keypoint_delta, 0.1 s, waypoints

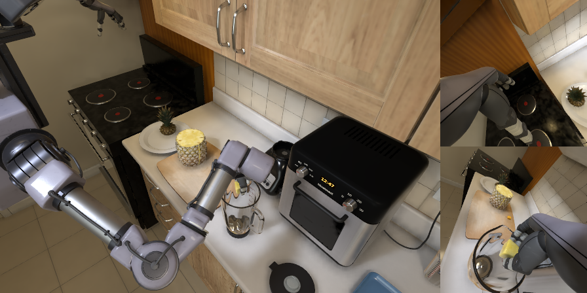R 55 684 581, 0 100 0, -15 0 99, 30, tips 15 21 125, 22 67 126, 5 64 126, -12 57 122, -31 59 109. L -505 410 1281, 0 100 0, -69 0 -72, 96, tips 15 12 123, 26 -105 124, 5 -106 125, -16 -106 122, -40 -102 103. Base. Camera 1841, -1 66 75, 100 2 0

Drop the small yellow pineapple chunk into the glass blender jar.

R500500499501500496500500505t500497500i500503500m500503500r500505500l499505500 L500500500 B500500500
